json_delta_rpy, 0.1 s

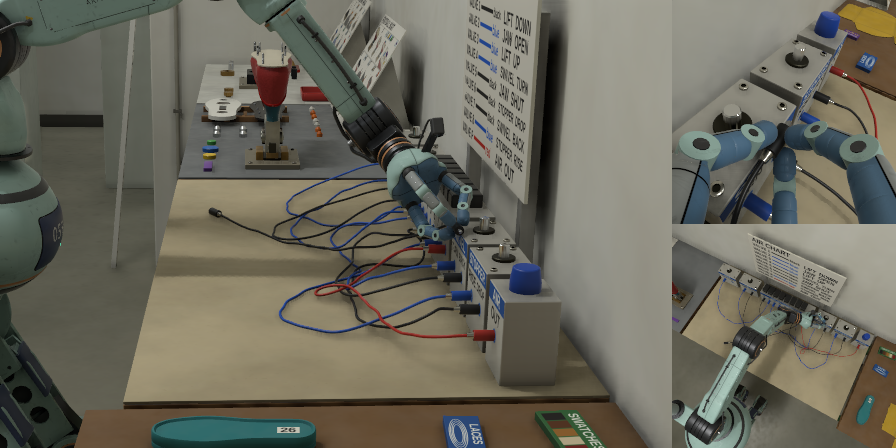R 673 -229 905, 39 -84 -38, -91 -28 -31, 10, tips 0 -15 146, 8 5 144, -13 8 146. Base. Camera 401 -1763 1344, 7 96 -28, 100 -6 2

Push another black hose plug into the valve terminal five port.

{"arm": {"grip": 0.00}}
